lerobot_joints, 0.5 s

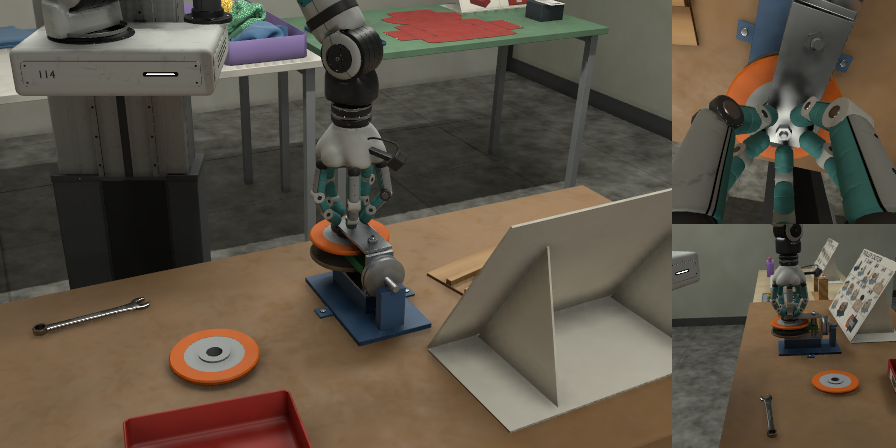R joints -58 39 107 0 34 162, 333 437 129, 0 0 -100, -25 -97 0, 29, tips 0 -22 146, 21 -7 146, 14 18 146, -13 18 146, -21 -7 146. Torso joints 861. Camera 1439 381 664, -89 3 -45, 3 100 1
{"j1.pos": -57.9, "j2.pos": 39.5, "j3.pos": 106.6, "j4.pos": 0.2, "j5.pos": 33.7, "j6.pos": 162.4, "grip.pos": 18, "thumb_x.pos": 0.0, "thumb_y.pos": -22.3, "thumb_z.pos": 146.2, "index_x.pos": 21.3, "index_y.pos": -6.7, "index_z.pos": 146.2, "middle_x.pos": 13.5, "middle_y.pos": 18.1, "middle_z.pos": 146.2, "ring_x.pos": -13.1, "ring_y.pos": 18.3, "ring_z.pos": 146.2, "little_x.pos": -20.9, "little_y.pos": -6.6, "little_z.pos": 146.3, "t1.pos": 861.2}

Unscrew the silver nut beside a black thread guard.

{"j1.pos": -57.9, "j2.pos": 39.7, "j3.pos": 106.6, "j4.pos": 0.2, "j5.pos": 33.6, "j6.pos": 162.4, "grip.pos": 11, "thumb_x.pos": 0.0, "thumb_y.pos": -15.3, "thumb_z.pos": 146.2, "index_x.pos": 14.8, "index_y.pos": -5.0, "index_z.pos": 146.2, "middle_x.pos": 9.5, "middle_y.pos": 12.9, "middle_z.pos": 146.2, "ring_x.pos": -9.9, "ring_y.pos": 13.4, "ring_z.pos": 146.2, "little_x.pos": -14.2, "little_y.pos": -4.9, "little_z.pos": 146.3, "t1.pos": 861.1}
